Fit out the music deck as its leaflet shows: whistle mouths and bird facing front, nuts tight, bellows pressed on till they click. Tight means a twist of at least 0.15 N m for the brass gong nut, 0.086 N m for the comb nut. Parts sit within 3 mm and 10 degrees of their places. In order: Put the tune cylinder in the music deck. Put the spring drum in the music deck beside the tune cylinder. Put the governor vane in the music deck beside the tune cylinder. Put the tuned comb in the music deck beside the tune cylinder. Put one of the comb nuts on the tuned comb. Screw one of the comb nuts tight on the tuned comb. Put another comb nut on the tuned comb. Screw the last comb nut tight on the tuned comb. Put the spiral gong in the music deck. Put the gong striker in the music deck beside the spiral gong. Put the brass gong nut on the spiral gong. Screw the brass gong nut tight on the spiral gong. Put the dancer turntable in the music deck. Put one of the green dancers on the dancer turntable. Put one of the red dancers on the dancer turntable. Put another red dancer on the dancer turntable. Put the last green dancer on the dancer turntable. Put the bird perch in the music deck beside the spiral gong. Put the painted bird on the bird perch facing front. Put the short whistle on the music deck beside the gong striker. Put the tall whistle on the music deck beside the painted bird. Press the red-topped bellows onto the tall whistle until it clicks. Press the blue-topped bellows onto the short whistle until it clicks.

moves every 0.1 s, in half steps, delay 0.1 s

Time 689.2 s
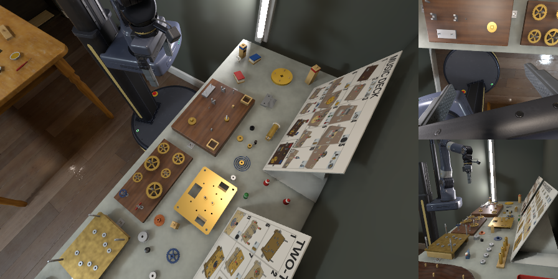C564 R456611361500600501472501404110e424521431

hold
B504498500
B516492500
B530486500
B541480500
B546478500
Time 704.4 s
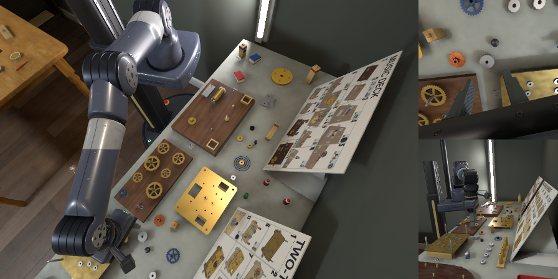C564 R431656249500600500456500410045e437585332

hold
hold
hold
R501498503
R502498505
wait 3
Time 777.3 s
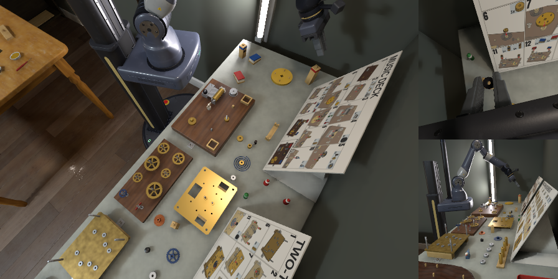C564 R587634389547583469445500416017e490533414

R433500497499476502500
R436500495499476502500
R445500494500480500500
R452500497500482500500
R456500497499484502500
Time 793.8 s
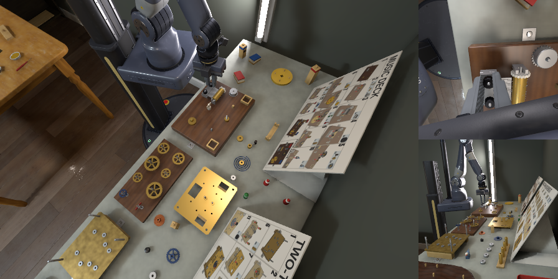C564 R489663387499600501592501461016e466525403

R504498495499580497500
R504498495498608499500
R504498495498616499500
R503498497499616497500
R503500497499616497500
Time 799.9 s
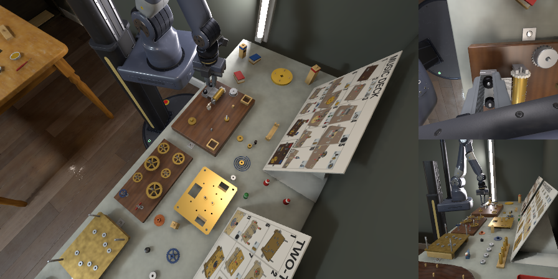C564 R489663387499600501592501461016e467525403

R504500495499588497500
R504500495498610499500
R504500495498616499500
R503500497499616497500
R503500497499616497500
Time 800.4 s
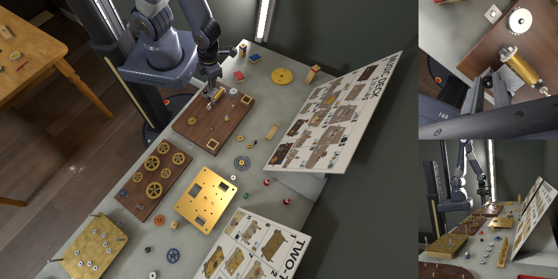C564 R489663386499600500532501405016e467525403

R503500499501618498500
R503500499501616498500
R502500501501616498500
R502500501501616498500
R503500503501616498500
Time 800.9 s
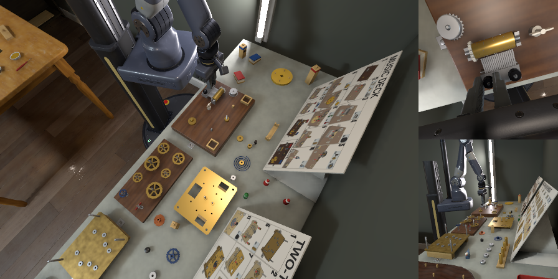C564 R489663386499600500432499427016e467525403

R503500503501618498500
R505500504501616498500
R505500504501618496500
R507500505501618496500
R507500505501618496500
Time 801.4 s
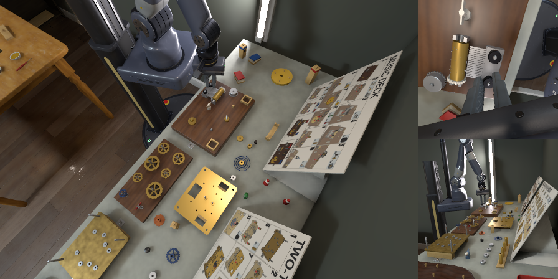C564 R489663386499600499403499525016e467525402

R509500503501616496500
R509500503501616496500
R510500502500616496500
R510500502500616496500
R508500501500616496500
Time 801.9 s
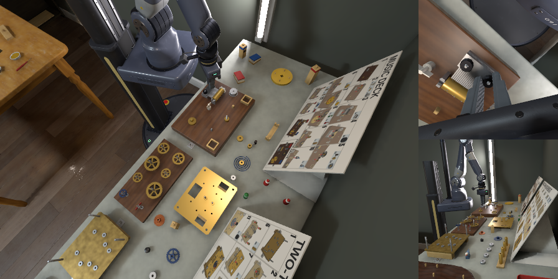C564 R489663386499600500465500594016e467525403

R508500501501610498500
R509500499501576498500
hold
R509500499
hold
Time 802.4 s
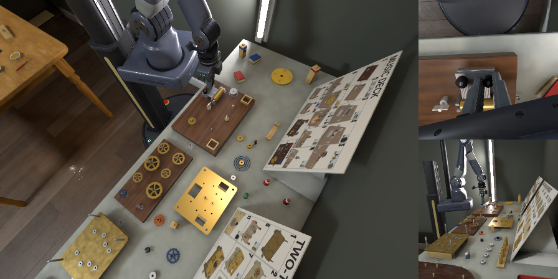C564 R489663386498600500538500592016e467525402

R500500500500500500500
hold
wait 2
R502500501500500500515
R502500501500500500509
hold
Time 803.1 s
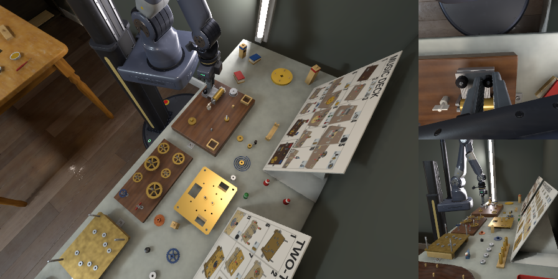C564 R489663386498600500538500592016e467525402

hold
hold
R503500499499468497500
R505500498500424496500
R504500500501396498500
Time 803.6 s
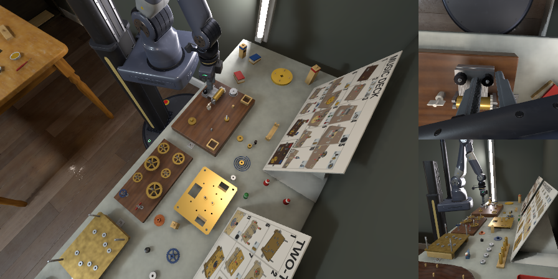C564 R489663386499600500529500596025e467525402

R502500501500388500500
R500500500499388502500
R498498499499388502500
R498498499500388500500
R500500500500388500500
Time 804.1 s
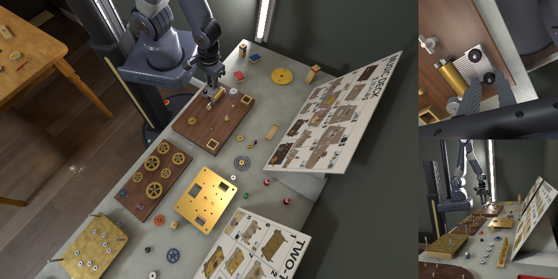C564 R490663386499600500434500575025e467525403

R500500500500388500500
R500500500500388500500
R498500499500388500500
R501500498500388500500
R501500498499388502500
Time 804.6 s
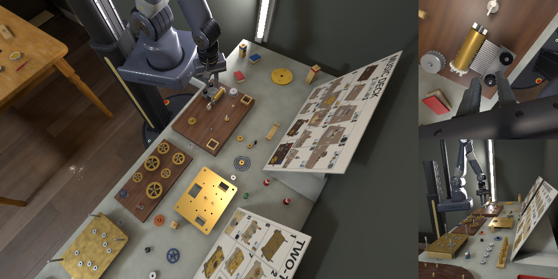C564 R490663386500600500405500469025e467525402

R500500500499388502500
R499500502500386500500
R498500499500386500500
R498498499500388500500
R500498500500388500500
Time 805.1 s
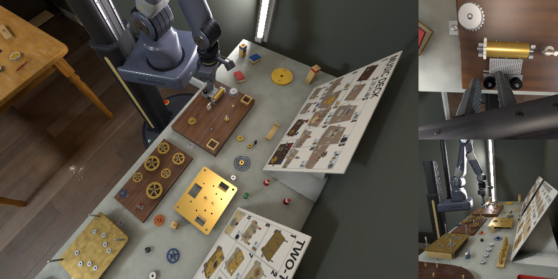C564 R490663386500600500481500402025e467525402

R500500500498388499500
R500500500498388499500
R498500499499390502500
R498500499499390502500
R500500500500388500500
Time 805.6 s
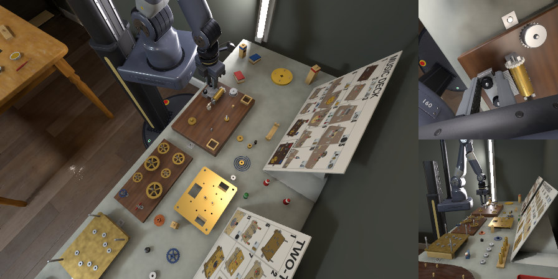C564 R490663386500600500575500434025e467525402

R500500500500386500497
R500500500500388500507
R501498498498390499490
R501498498498420499486
R503500499500466500500
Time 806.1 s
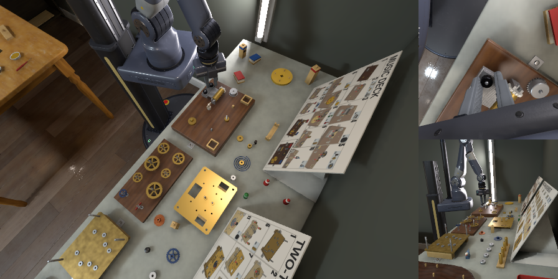C564 R489663386499600500595501531017e467525402

hold
R507500498499502497500
R507500498499534497500
R507500498501578498500
R507500498501602498500
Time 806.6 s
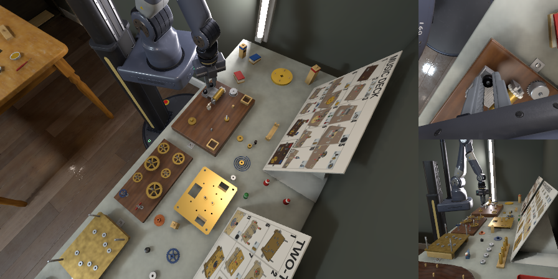C564 R489663386499600500598501521016e467525402

R507500498499610497500
R507500498499612497500
R507500498499610497500
R507500498499610497500
R507500498499612497500
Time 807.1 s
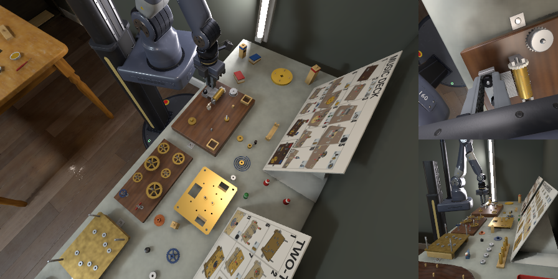C564 R489663386499600500570501429016e467525402

R507500498500612496500
R506500500500610496500
R506500500501610498500
R506500500501612498500
R506500500499610497500
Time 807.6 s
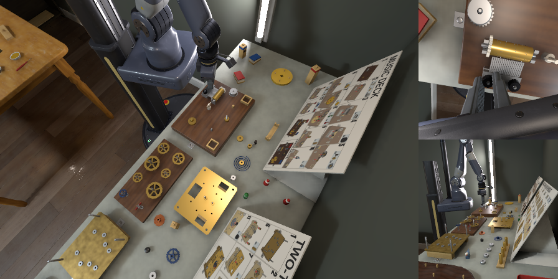C564 R489663386499600500476500403016e467525402

R506500500499610497500
R506500500500610496500
R506500500500610496500
R506500500499580497500
R506500500501536498500
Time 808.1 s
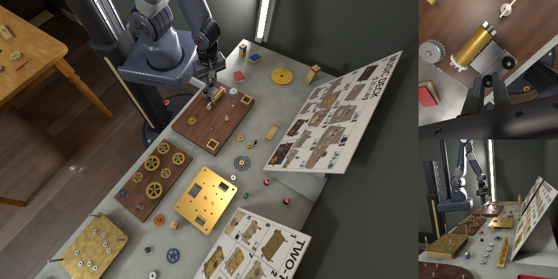C564 R489663386499600500406499467016e467525402

hold
hold
R506500500501518498500
R506500500501534498500
R506500500501542498500
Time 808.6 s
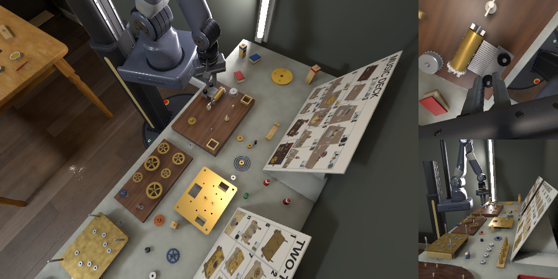C564 R489663386499600500402499478016e467525402

R506500500499542497500
R506500500499542497500
R506500500501542498500
R506500500501542496500
R506500500501542496500
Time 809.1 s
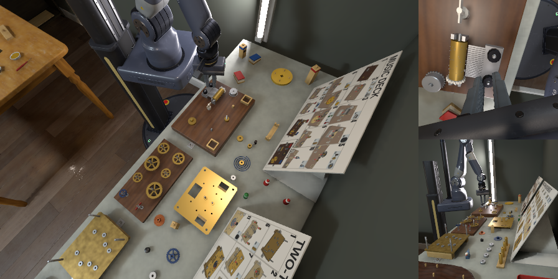C564 R489663386499600500402499519016e467525402

R506500500499542497500
R508500501499542497500
R508500501501542498500
R508500501501542498500
R508500501501542498500
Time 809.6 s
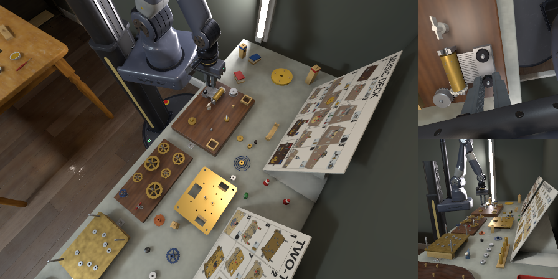C564 R489663386499600500416499554016e467525402

R508500501499542497500
R508500501499540497500
R508500501501542496500
R508500501501542496500
R508500501500542496500
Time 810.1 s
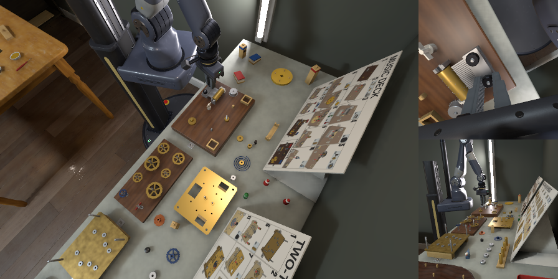C564 R489663386499600500441499581016e467525402

R508500501499542497500
R508500501501542498500
R508500501501542496500
R508500501500542496500
R509500499499540497500
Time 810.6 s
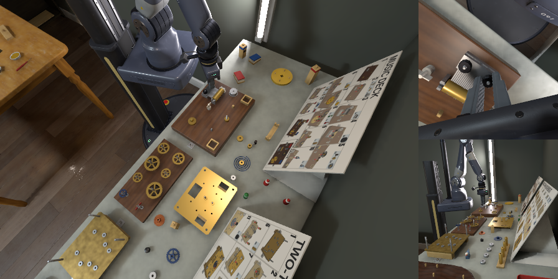C564 R489663386499600500475500597016e467525402

R509500499501542498500
R509500499499542497500
R509500499499542497500
R509500499500542496500
R509500499500538496500
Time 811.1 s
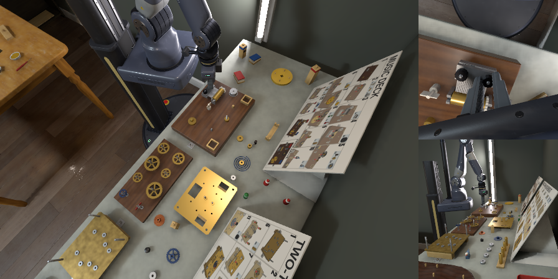C564 R489663386498600500512500599016e467525402

R509500499499524497500
hold
hold
hold
R500500500500500500500
hold
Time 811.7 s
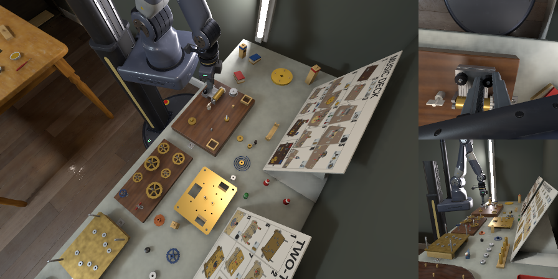C564 R489663386499600500526500597016e467525402

hold
hold
R500500500500500500500
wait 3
R500500500500500500515
R500500500500500500509
hold
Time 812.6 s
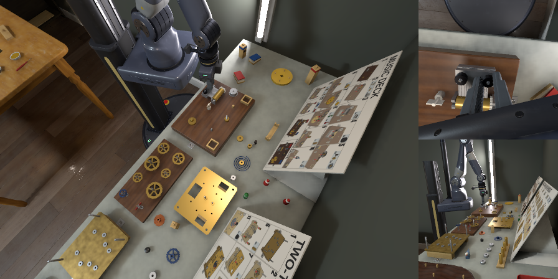C564 R489663386499600500525500597017e467525402

hold
R500500500501492498500
R503498499501456498500
R504498500501418498500
R504500500500400500500
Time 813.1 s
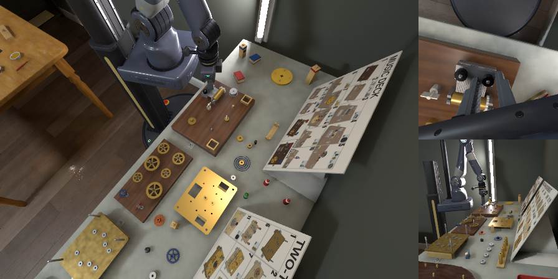C564 R489663386500600500502500600025e467525402

R502500501498396499500
R500500500500396500500
R500500500500396500500
R501500498500396500500
R498498499500408500500
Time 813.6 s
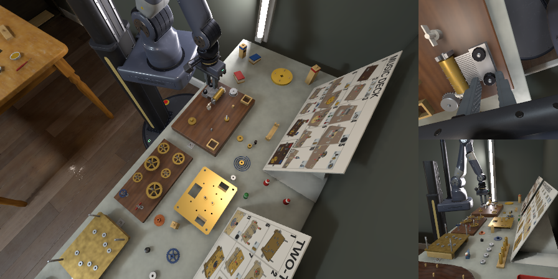C564 R490663386500600500424500565025e467525402

R498498499500444500500
R500500500
hold
hold
R500500500500500500483
hold
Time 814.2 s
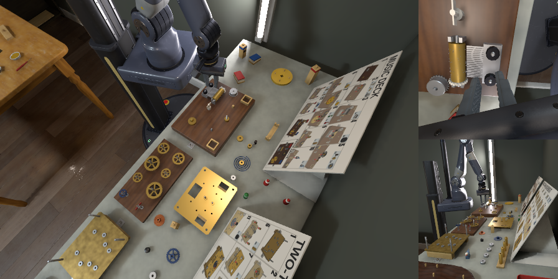C564 R490663386500600500404500527025e467525402

hold
hold
hold
hold
hold
hold
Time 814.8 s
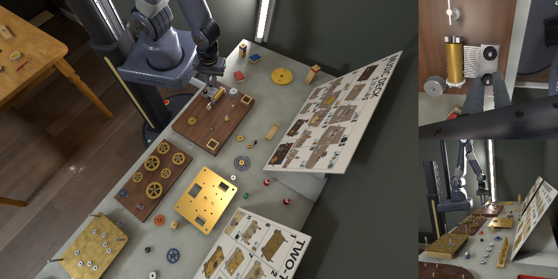C564 R489663387499600501404499527016e467525402

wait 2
R506498496499516497500
R506498496499532497500
R506498496499538497500
R506498496499538497500
R506498496499538497500
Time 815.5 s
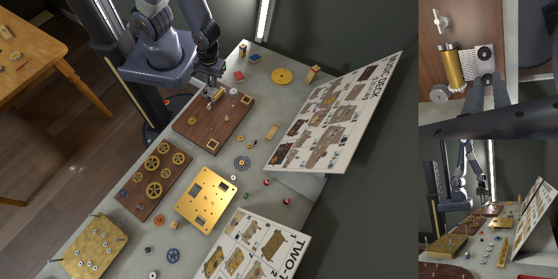C564 R489663387499600501412499547016e467525402

R506498496499540497500
R506498496498540499500
R503498497498538499500
R503498497499538497500
R503498497499538497500
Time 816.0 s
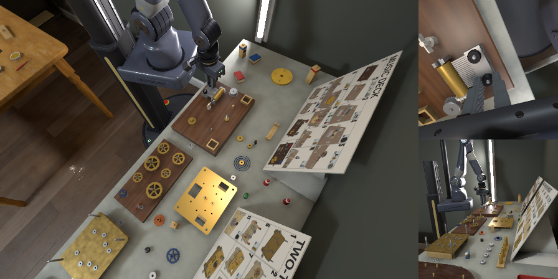C564 R489663387499600500434499575016e467525402

R503498497499530497500
R503498497499520497500
R503498497498514499500
R500500500500494500500
hold
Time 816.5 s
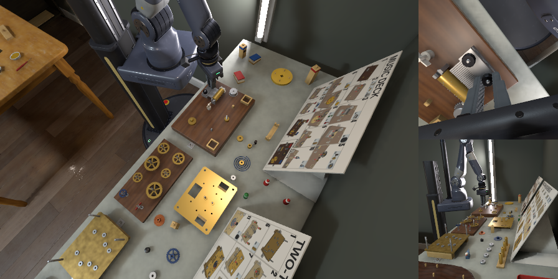C564 R489663386499600500450499586016e467525402

hold
hold
hold
R500500500500514500500
R500500500500526500500
R500500500500532500500
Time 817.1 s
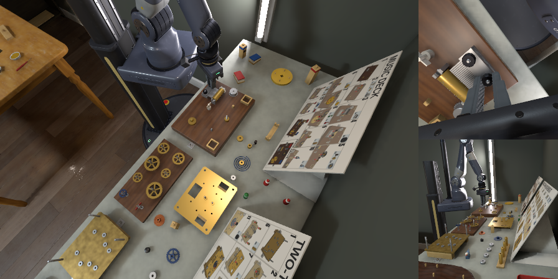C564 R489663386499600500452499587016e467525402

R500500500500532500500
R500500500500522500500
hold
hold
R500500500500502500515
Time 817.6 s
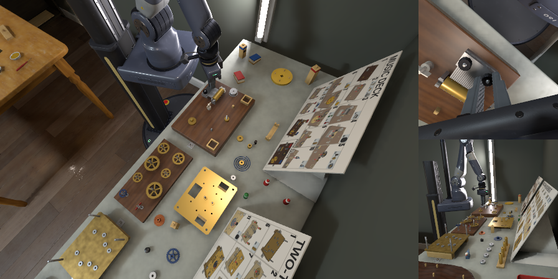C564 R489663386499600500467499595016e467525402

R500500500500502500511
hold
hold
hold
hold
R499482497500498500500
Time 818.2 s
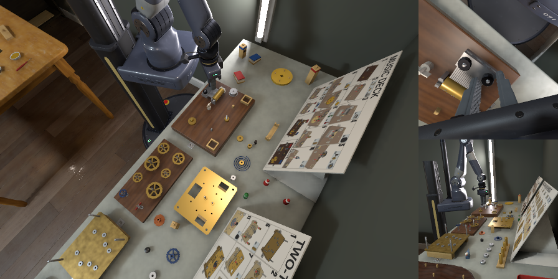C564 R489664386499600500468499595027e467525402

R501466492500494500500
R507464469500488500505
R518470440500480500500
R528484412500468500497
R533494393500456500500
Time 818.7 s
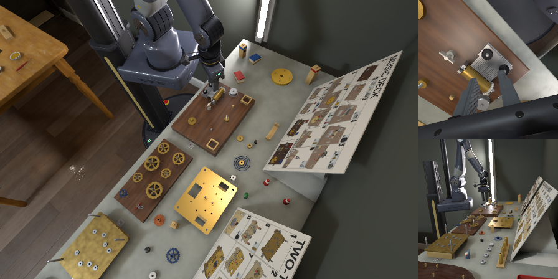C564 R491657380499600500460499591032e461523404

R537500384500448500500
R537500382500442500500
R538500380497438501500
R536500379497436501500
R537500382498436499500
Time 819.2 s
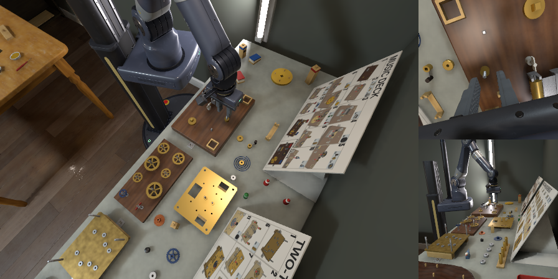C564 R502656345499600501417499556029e469530388

R537500382498436499500
R537504384498442499500
R535510389500450500500
R527526410500460500500
R520540435498470499500
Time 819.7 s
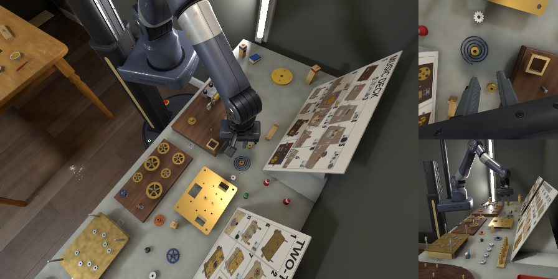C564 R512658314500600501400500506029e476543369

R511542466498482499500
R504536489498490499500
R500522500
R499506502498498499500
hold
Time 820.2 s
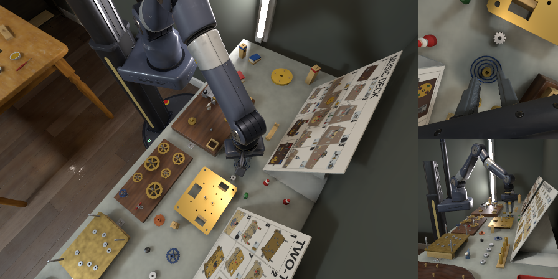C564 R514667307500600501400500493029e480552361

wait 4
R499498504
hold
hold
hold
R500512500
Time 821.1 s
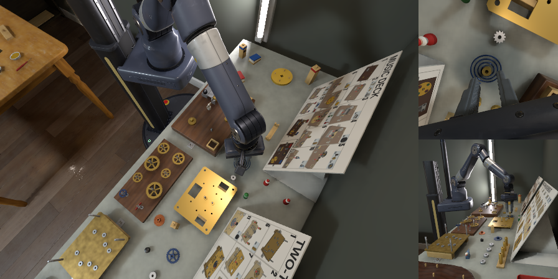C564 R514666308500600500400500493029e480552361

R502526501
R502534501
R502532501
R500526500
R500518500
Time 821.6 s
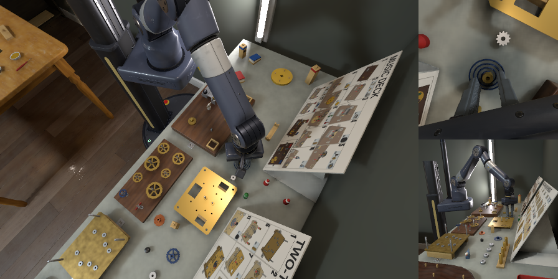C564 R514673307500600500400500493029e482556359

R499508502
hold
hold
R499500502500500500480
hold
hold
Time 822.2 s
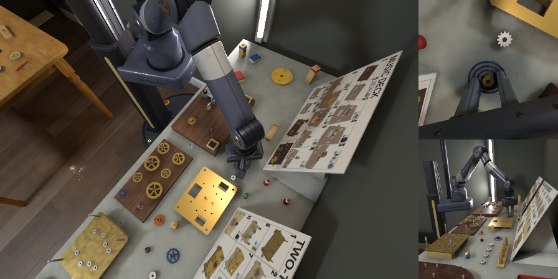C564 R515675307500600500400500493026e482557358

hold
hold
hold
R497484501
R497462503
R497434509
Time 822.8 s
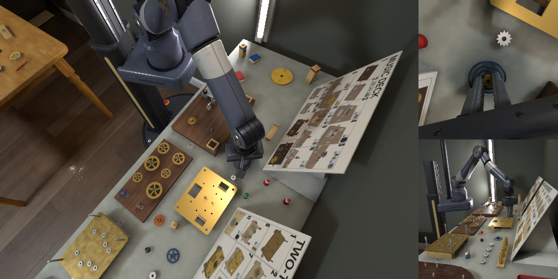C564 R514673308500600500400500493016e482557358

R494416521500502500500
R486412544
R480424565
R474448588
R470470604
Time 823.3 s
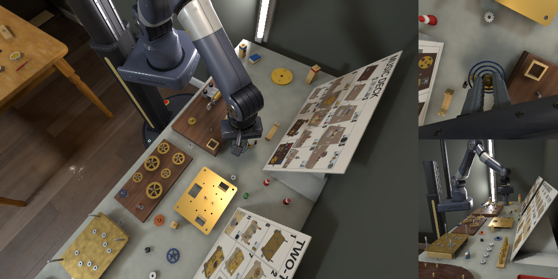C564 R511653319500600500400500494016e476542370

R468488610500502500500
R469498606
R474510586
R482520561
R490526533503500499500
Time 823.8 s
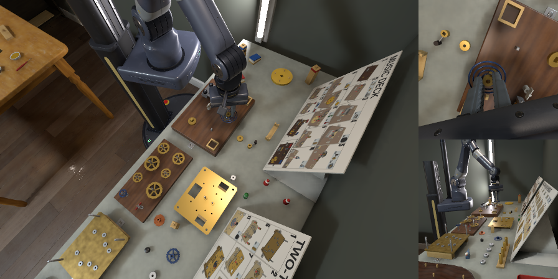C564 R504652345500600499400500495016e469530387

R495528513
R499518502
R500506500
hold
hold
R497502501
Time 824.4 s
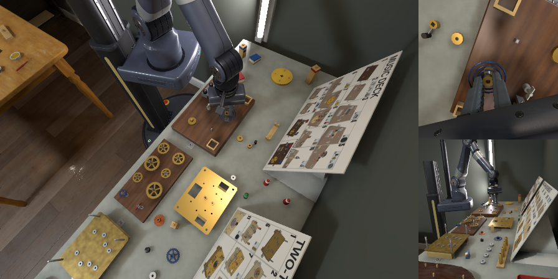C564 R503657348500600500400500495016e470531387

R499506502
R499508502499500502500
R499510502
R499510502
R497510501
